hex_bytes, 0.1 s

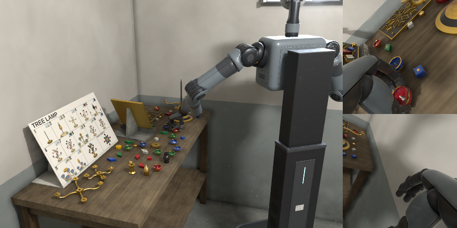R 629 559 2075, -14 99 9, -54 -15 83, 59, tips 17 9 123, 27 84 125, 6 84 124, -13 40 66. L 15 784 1901, -1 100 0, 86 1 -52, 32, tips 17 -23 123, 26 -71 125, 6 -72 124, -13 -41 58. Base. Camera 810, -1 34 94, 100 2 0

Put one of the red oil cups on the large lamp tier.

80080080080080080063A8008008008008008008008008008008008007FD80479F800800800D16800800800800800800800800800800800800800800800
